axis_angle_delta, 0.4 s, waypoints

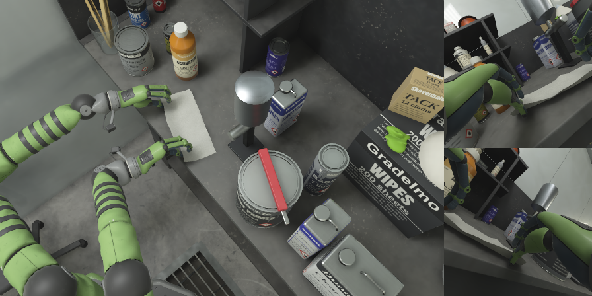R 557 369 32, 73 -23 -64, 62 -15 77, 24, tips 15 22 147, 23 61 143, 6 61 143. L 614 548 33, 63 -21 -74, -70 24 -67, 22, tips 15 -23 147, 23 -60 143, 6 -60 143. Camera 344 -68 1182, 25 29 -92, 77 -64 0

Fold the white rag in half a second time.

right position: -2.3 -0.3 2.1; rotation: -0.06 0.28 0.96 4.5; gripper: 2.4; thumb: 0.0 -0.1 0.0; index: 0.0 0.1 0.0; middle: 0.0 0.0 0.0
left position: -1.5 0.5 1.7; rotation: 0.08 0.92 0.39 3.2; gripper: 2.2; thumb: 0.0 0.1 -0.1; index: 0.0 0.0 0.0; middle: 0.0 0.0 0.0
